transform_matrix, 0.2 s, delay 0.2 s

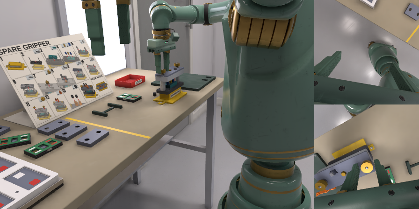R 400 -251 126, 0 0 -100, 47 88 0, 34. L 338 334 323, 0 0 -100, 0 -100 0, 110. Base. Camera 118 826 400, 26 -90 -35, -96 -26 -4
right matrix: -0.885 0.466 0.002 0.400 0.466 0.885 -0.001 -0.251 -0.002 -0.001 -1.000 0.126; gripper: 0.034
left matrix: 1.000 0.001 0.000 0.338 0.001 -1.000 0.000 0.334 0.000 0.000 -1.000 0.323; gripper: 0.110
base: 0.000 0.000 0.000

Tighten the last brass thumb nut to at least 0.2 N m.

right matrix: -0.903 -0.429 0.002 0.400 -0.429 0.903 -0.001 -0.252 -0.001 -0.001 -1.000 0.127
left matrix: 1.000 0.001 0.001 0.338 0.001 -1.000 0.000 0.334 0.001 0.000 -1.000 0.323
